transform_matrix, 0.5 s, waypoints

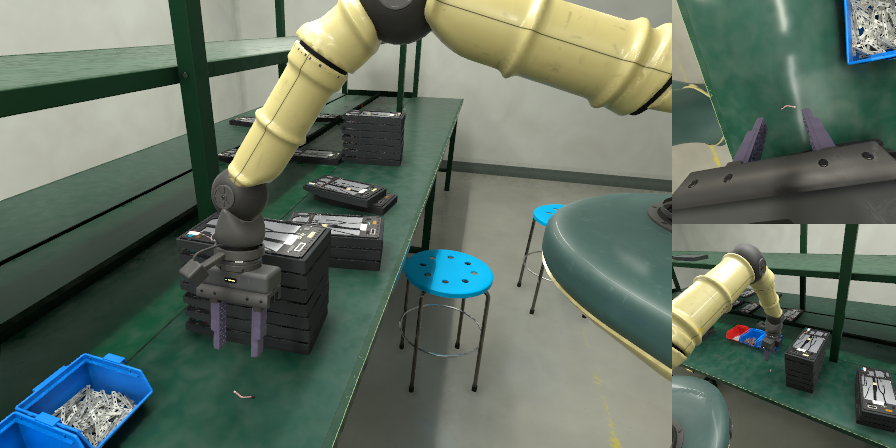R 387 475 856, -16 14 -98, 69 72 0, 50. Camera -135 579 1286, 81 -41 -42, -45 -89 0
matrix: -0.706 0.691 -0.156 0.387 0.675 0.723 0.145 0.475 0.213 -0.003 -0.977 0.856; gripper: 0.050

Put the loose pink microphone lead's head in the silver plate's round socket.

matrix: -0.671 0.719 -0.179 0.389 0.696 0.695 0.183 0.475 0.256 -0.002 -0.967 0.779
